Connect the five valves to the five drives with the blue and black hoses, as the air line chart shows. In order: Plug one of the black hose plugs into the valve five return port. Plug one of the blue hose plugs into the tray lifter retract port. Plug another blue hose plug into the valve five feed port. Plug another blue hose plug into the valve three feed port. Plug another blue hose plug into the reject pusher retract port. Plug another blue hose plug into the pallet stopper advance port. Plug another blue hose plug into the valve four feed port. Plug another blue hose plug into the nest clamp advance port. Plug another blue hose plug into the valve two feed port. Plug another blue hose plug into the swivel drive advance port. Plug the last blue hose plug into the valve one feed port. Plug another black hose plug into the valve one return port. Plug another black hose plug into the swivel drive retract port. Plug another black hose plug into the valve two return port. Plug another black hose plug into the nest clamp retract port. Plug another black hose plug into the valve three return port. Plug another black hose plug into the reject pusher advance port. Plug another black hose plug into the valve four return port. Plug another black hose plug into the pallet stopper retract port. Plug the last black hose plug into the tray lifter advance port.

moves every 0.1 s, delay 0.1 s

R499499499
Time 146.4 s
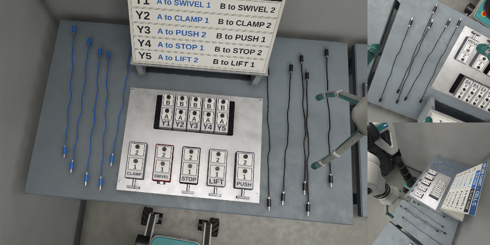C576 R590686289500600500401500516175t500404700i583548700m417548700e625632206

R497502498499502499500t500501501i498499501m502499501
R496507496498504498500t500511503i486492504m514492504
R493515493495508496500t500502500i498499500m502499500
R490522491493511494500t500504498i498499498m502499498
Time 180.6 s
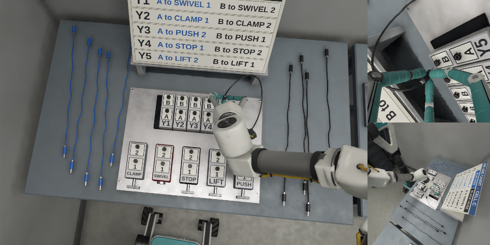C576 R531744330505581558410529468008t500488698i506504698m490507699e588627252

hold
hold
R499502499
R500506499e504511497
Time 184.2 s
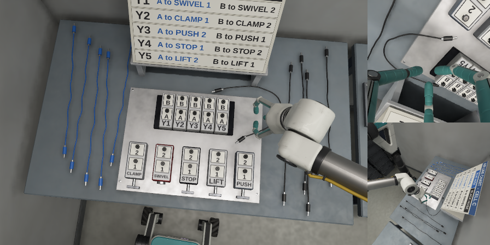C576 R557733311485595526401484500023t500481700i516509700m484509700e616628224

R533490482488512513500
R531491482488511512500
R528491485489510511500
R521493487491508509500
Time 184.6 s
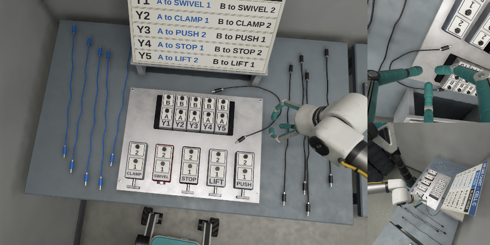C576 R568730305473595516406470517024t500481700i516509700m484509700e620626215

R515494491494506507500
R508497494
hold
R500499498499500500500
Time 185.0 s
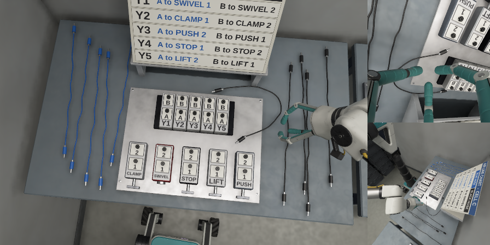C576 R573729302466593512410464525024t500481700i516509700m484509700e622627211

hold
hold
hold
R498501499e500505500
R498506500e502522496
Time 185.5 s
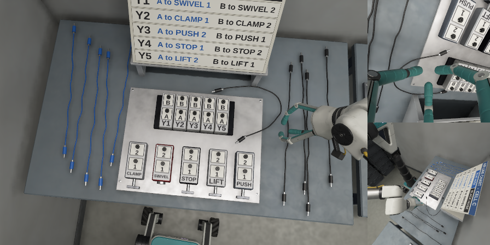C576 R573729302466594511410465525024t500481700i516509700m484509700e622627211

R498514499e503540493
R499522499e504553490
R500529499e503559491
R500535499e501561493
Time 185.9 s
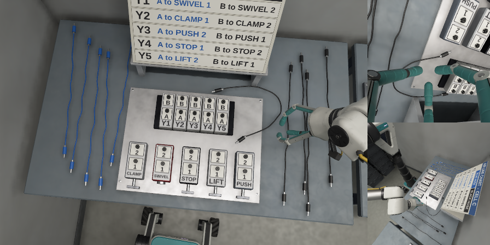C576 R573733302467594511410465525024t500481700i516509700m484509700e623637210

R499535499e500557494
R499530499e500549495
R499525499e500542496
R499523499e500539497
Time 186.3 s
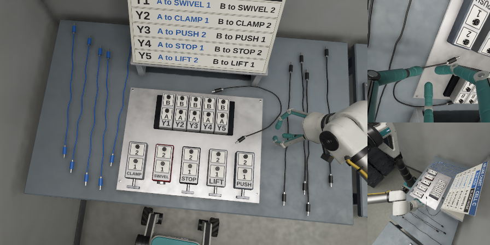C576 R573745302466594511410465526024t500481700i516509700m484509700e623656208

R498523499e500539497
R498525499e499542497
R499523499e499542497
R499519499e499541497
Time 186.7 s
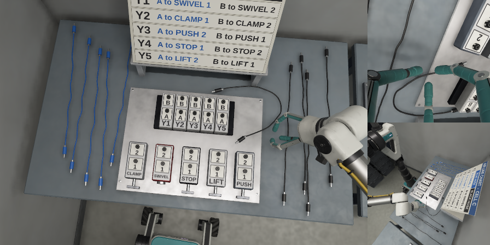C576 R573753302467594511410465525024t500481700i516509700m484509700e623670207

R499512500e499536497
R499505500
R499500499
hold
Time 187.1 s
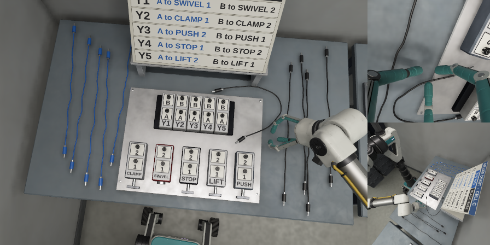C576 R573759302466594511410465525024t500481700i516509700m484509700e623682206

hold
hold
hold
R496499500497500501500
R493499501494500503500
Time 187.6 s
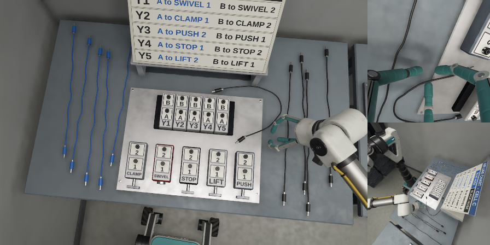C576 R573759302466594511410465525024t500481700i516509700m484509700e623682205

R489498503489500506500
R486498503485500508500
R484498504483500510500
R483498505482500510500
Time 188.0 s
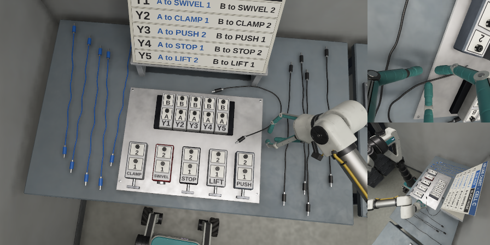C576 R570759302461592501412463530024t500481700i516509700m484509700e620683212

R482498504482500510500
R482498504482500510500
R481499504483500510500
R481500504483500510500
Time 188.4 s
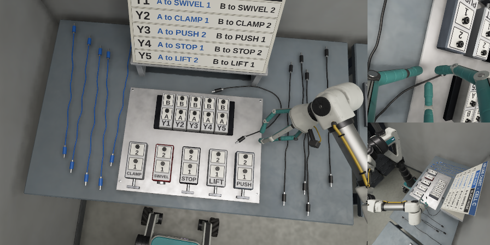C576 R564758302450585482417459538024t500481700i516509700m484509700e613686224

R479503504482499509500
R477506504482499509500
R477509503484500509500
R478509503486500508500
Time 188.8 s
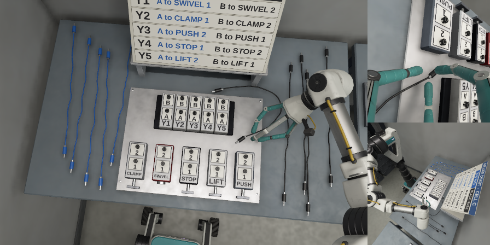C576 R557758303441573465421459546024t500481700i516509700m484509700e601689237

R482507501489500506500
R486505501492500504500
R492502499495500502500
hold
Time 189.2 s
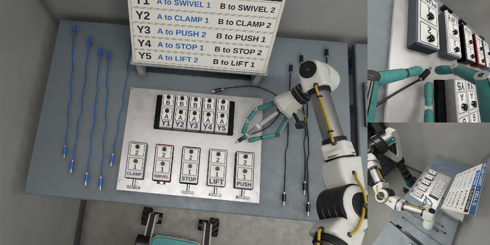C576 R550761304435562455425460552024t500481700i516509700m484509700e589692246

R498499498
hold
hold
hold
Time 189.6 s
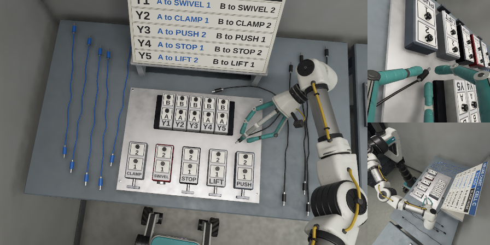C576 R549761303435560454425460553024t500481700i516509700m484509700e587692248

R497502497
R495504496500501500500i499500500m501500500
R494507495
R494507496500502500500t500502499i497499499m503499499
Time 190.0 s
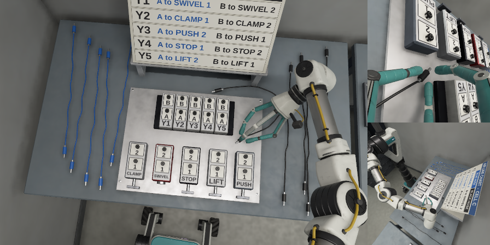C576 R549762303435560454426460554024t500481700i516509700m484509700e588692247

R495507497t500501500i499500500m501500500
R497506498t500503500i498498500m502499500
R499504499t500503500i496497499m504497499
R500503499t500505498i492495497m508495497
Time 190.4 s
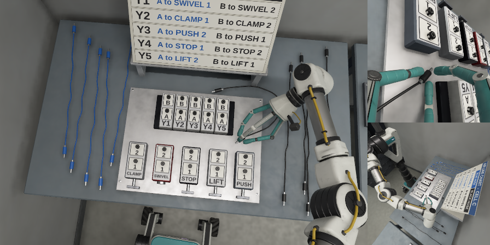C576 R548765302434560455426460555018t500485699i514508700m486508700e588694246

R499503499t500504499i493496498m507495498
Rt500501500i498499500m503498499
Ri499500500m503496499
hold
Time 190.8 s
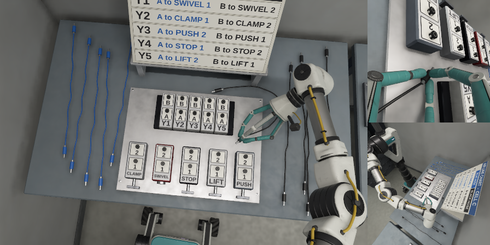C576 R548765302434560455426460555009t500489698i507504698m490507699e587694247

Rt500501500i498499499m504495498
Rt500502500m505494498
hold
R498500499
R498498499
R498494498
R498490498
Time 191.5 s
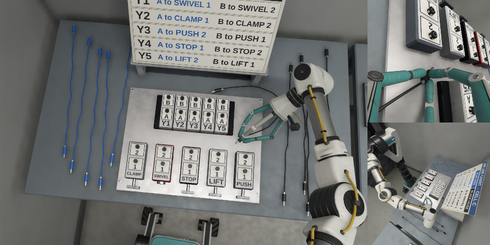C576 R548765303434560455426460555007t500488698i506503697m490507699e587694247

R498485497t500502499m503495498
R499480498i501500501m502496499
R499477498
R499476499
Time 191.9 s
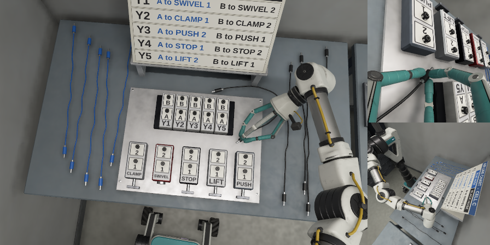C576 R548760302434560455426460555008t500487699i506503698m490506699e590693245

R499477499e506489500
R499480499
R498483499
R498489499
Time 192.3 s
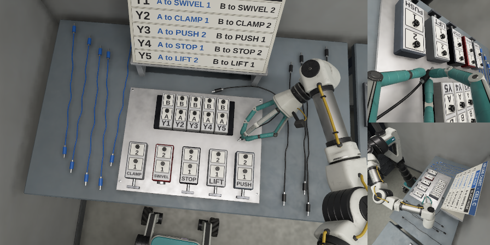C576 R548753302434560455426460555008t500487698i507504698m490506699e593690244

hold
hold
hold
R502499495500498500500
R504500491500497500500
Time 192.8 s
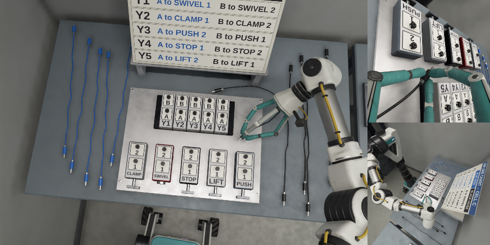C576 R548752302434560455426460555008t500487698i507504698m490506699e594689244

R508502485499496499500m502495499
R511503480499494498500
R512503476498493498500
R512503475498493498500e509497493
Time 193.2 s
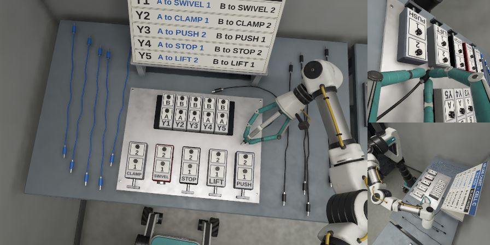C576 R550752298436560452424461552009t500487698i507504698m489506699e595689242

R511504478498494499500
R509504483499495499500e506494497
R506506489
R502507494
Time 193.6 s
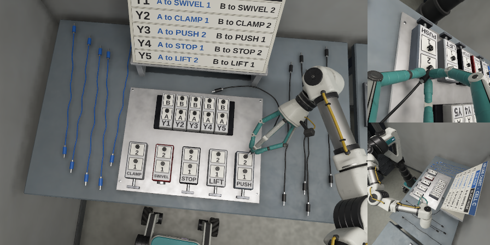C576 R555754291441560446420463547009t500487698i507504698m489505699e599689240

R500507497
R499506498
R499504498
R499504499
